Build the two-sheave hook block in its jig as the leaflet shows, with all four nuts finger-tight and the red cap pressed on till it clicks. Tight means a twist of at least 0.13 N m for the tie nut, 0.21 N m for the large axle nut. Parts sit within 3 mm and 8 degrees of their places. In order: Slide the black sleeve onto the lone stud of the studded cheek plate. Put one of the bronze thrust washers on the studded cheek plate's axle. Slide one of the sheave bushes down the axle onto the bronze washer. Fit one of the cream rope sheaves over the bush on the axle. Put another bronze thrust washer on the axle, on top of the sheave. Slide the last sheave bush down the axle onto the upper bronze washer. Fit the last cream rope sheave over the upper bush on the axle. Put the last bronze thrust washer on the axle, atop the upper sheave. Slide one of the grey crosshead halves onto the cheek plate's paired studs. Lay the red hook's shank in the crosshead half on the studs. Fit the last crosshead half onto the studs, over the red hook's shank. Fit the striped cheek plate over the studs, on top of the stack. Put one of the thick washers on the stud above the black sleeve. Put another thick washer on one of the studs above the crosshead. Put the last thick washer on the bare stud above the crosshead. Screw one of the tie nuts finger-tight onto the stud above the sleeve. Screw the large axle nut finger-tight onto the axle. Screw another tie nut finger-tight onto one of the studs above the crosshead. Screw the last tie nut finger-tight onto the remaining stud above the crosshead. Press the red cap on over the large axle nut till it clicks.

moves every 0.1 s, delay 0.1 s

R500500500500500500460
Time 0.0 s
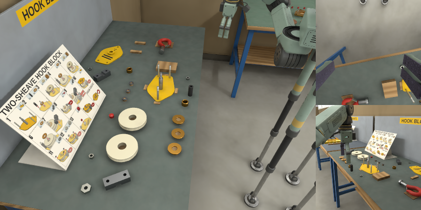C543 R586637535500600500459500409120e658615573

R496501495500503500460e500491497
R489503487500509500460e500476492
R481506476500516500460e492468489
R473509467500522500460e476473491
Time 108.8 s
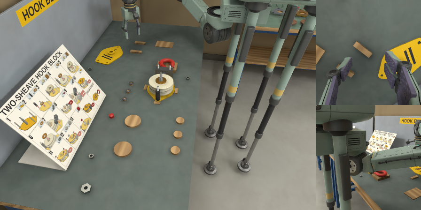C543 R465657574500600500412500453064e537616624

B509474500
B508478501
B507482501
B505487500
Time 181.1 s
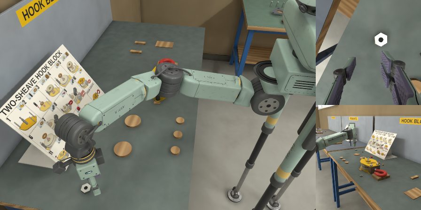C543 R449671352501600500462501592050e509623419

R476517508500494501500
R489517503
R497510500
hold
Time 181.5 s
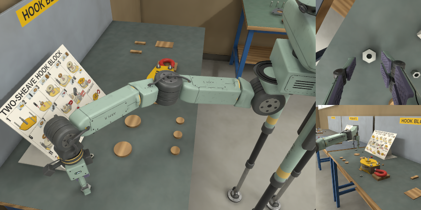C543 R441678355501600500455501590050e508627413

R500500499500500501500
R500500499
R500501500
R500507500
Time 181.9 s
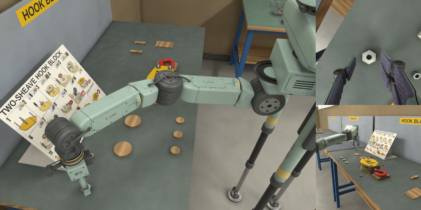C543 R440678355500600500455500590050e508627414

R500514500500501500500
R499517501
R499514501500501500500
R500508501
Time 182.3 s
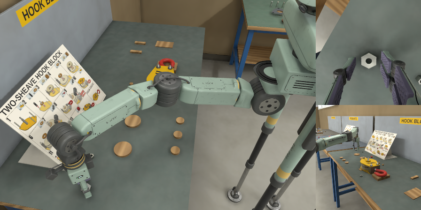C543 R440684355500600500456500590050e508630414

R500503500
hold
R500500500500500500464
hold
hold
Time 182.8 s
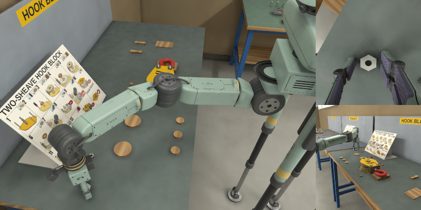C543 R440685355500600500457500590049e508631415

hold
hold
hold
hold
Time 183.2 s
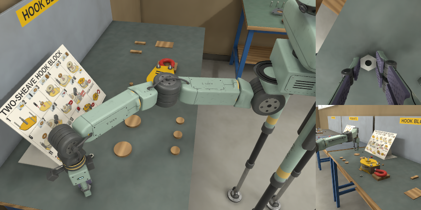C543 R440685355500600500457500590029e508631415

hold
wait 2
R502489503500499500500
R504479509500497500500
R510479522500492500500
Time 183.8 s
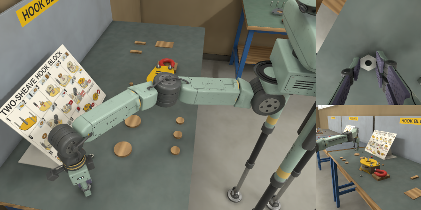C543 R441684355500600500456500590029e508630415

R517486534500487500500
R521490544500483499500
R524490548500482499500
R524490548500482499500
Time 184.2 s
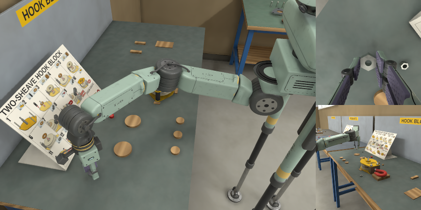C543 R447677368499600500442499581029e510626433

R524490548500482499500e516499550
R524490549501481498500e519501548
R524491550500481499500
R524490550500481499500
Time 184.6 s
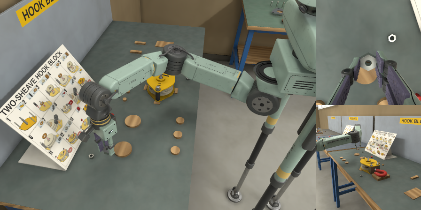C543 R457673389499600500422499563029e517625456

R524491549500481499500
R524490548501481499500
R524490549501481499500e534487537
R524490549500481499500e537485535
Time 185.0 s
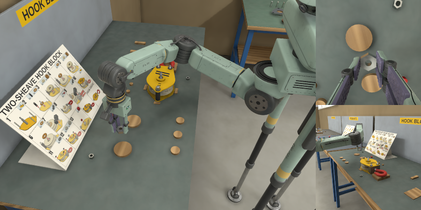C543 R467669409499600500408499540029e528624474

R524490550500482499500e536495533
R523491549500482499500e537493529
R523491550500481499500e541487527
R524490548500482499500
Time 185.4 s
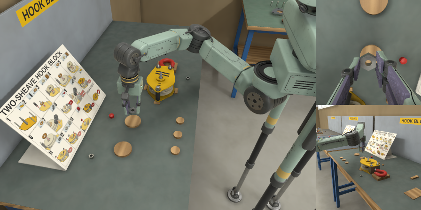C543 R476665427499600500401499517029e544620489

R524490549501482499500
R523490548501482499500e540496519
R523490549500481499500e543491516
R524490548500481500500e541495514
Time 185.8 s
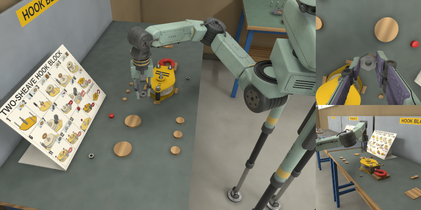C543 R486661448500600500401500490029e561618498

R524491548500482500500e541494511
R523491548501482499500e539490507
R523490548501482499500e536495506
R521491542500484500500
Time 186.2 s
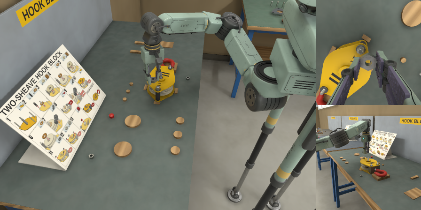C543 R497657471500600500408500460029e579615503

R518495537500486500500e526499503
R512504525501490499500e520493500
R506511513501495499500e512496500
R501510504e504499500
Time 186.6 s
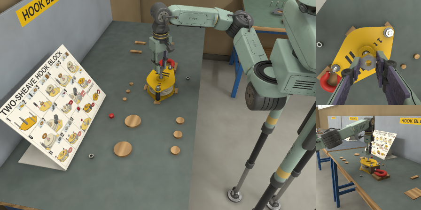C543 R504655486500600500417500444029e591614505

Re501500500
hold
hold
hold
R500502500
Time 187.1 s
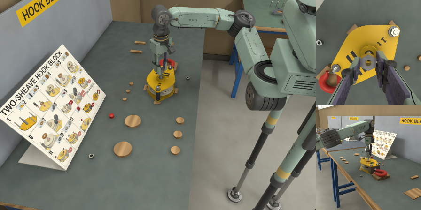C543 R505658488501600500419501442029e592614505

R500504500
R500506500
R500506500
R500506500
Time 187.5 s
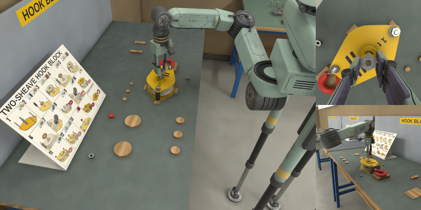C543 R505659488501600500419501441029e592615505

R500505500
R500505500
R500505500
R500505500
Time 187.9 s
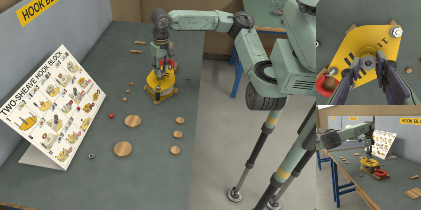C543 R505662488501600500419501442029e592616505

R500506500
R500506500
R500506500
R500504500
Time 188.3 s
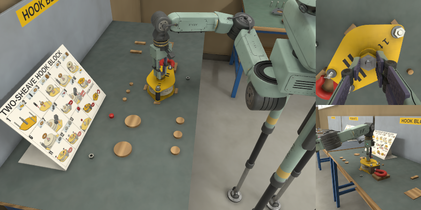C543 R505664488501600500419501442029e592617506

hold
hold
R500500500500512500500
R500501500500525500500
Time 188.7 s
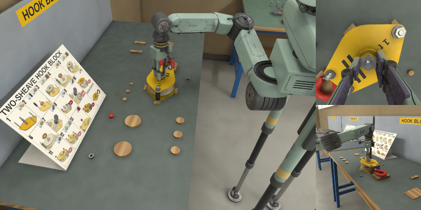C543 R505665488500600500419500442029e592618506

R500501500500538500500
R500501500500548500500
R500501500500554500500
R500501500500555500500
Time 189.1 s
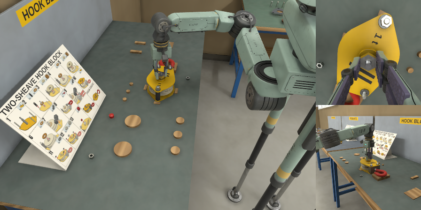C543 R505665488500600500401500489029e593614505

R500501500500554500500e502492497
R500501500500555500500e501498499
R500501500500555500500e501499500
R500501500500554500500e500502501
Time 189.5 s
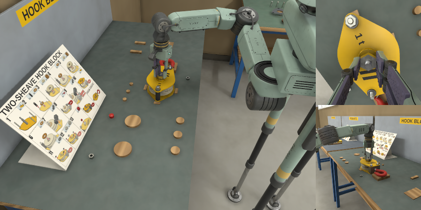C543 R505665488500600500423500564029e594610503

R499501501500554500500
R499501501500554500500e501500500
R499501501500555500500e501503501
R499501501500554500500e501500500
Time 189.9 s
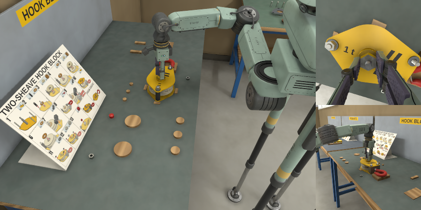C543 R505665488500600499492501600029e594609503

R499501501500553500500e500503501
R499501501500554500500
R500500501500555500500e500505502
R500501501501555500500
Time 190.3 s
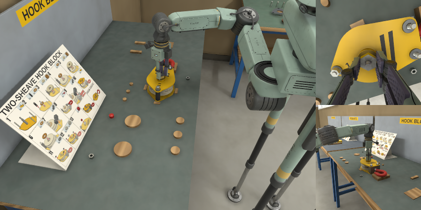C543 R505665487500600499564501577029e594609503

R500501501500554500500e500497499
R500501502500554500500e500502501
R500501502500556500500e500500500
R500501502500555500500e499503501
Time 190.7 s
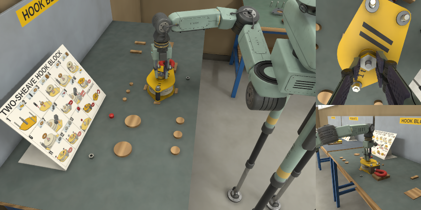C543 R505665487499600500598501517029e594610503

R500501501501553500500e499501500
R500501501500551500500
R501500502500538500500
R501501502500522500514
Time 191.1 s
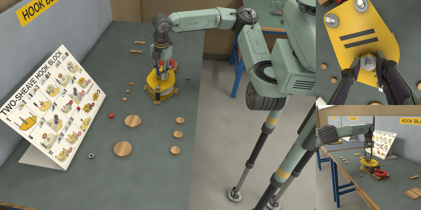C543 R505666487499600500576501435029e594609503

R501501501500505499512
R500500501500490499500
R499499500501469500500
R500500500501452500500
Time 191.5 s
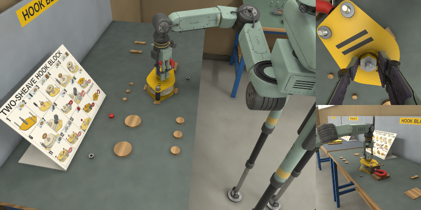C543 R505666488500600500567500426041e594607503

R500501500500444500500e498520507
R500500500500443500500
R500500500500444500500
R500500500500444500500
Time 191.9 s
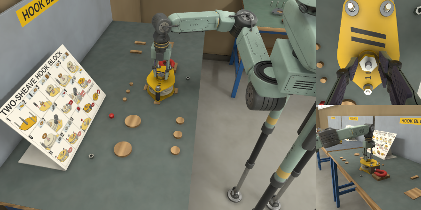C543 R505666488500600500600500492042e593614505

R500500500500443500500
R500500500500445500500
R500500500500444500500e499501500
R499500500500443500500
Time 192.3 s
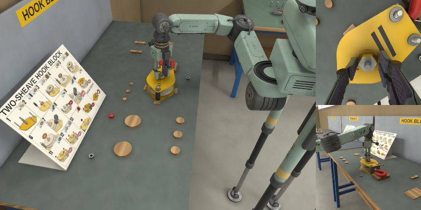C543 R505666488499600500573501568042e592620507

R500500500500444500500e499503501
R500501499500443500500e499496499
R500500500500443500500
R500499500500443500500e500504501
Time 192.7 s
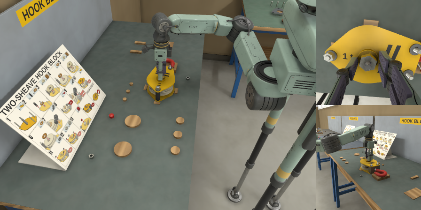C543 R505666488500600499500501600042e592620507

R500500500500443500500e500496499
R500500500501443500500
R500500500500443500500e499504501
R500501500500444500500e501499500
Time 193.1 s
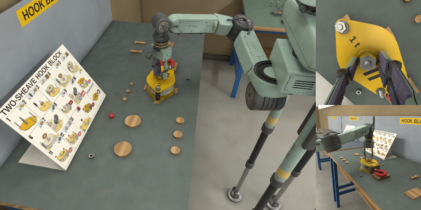C543 R505666488500600500433500574042e592620506

R500500500500443500500
R501499500500443500500e500496499
R500500500500444500500e502495499
R500500500500443500500
